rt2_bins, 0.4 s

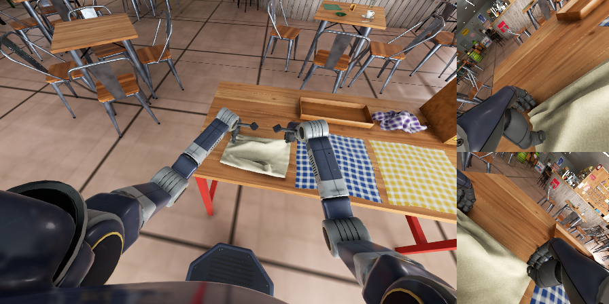R 633 -150 69, 5 1 -100, 100 5 5, 0, tips 17 45 122, 21 57 126, 4 54 124, -13 51 122, -28 53 110. L 657 92 20, -2 0 -100, -100 4 2, 55, tips 15 -12 125, 21 -82 126, 4 -82 125, -13 -82 122, -28 -83 110. Base. Head 12 54. Camera 106 14 660, 57 12 -81, 20 -98 0

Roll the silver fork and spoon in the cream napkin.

0 128 128 128 128 128 128 255 128 128 128 128 128 128 128 128 128 128 128 128 128 128 128 128 128 121 128 128 128 107 128 128 128 128 128 128 128 128 128 128 128 128 128 127 128 128 128 128 128 128
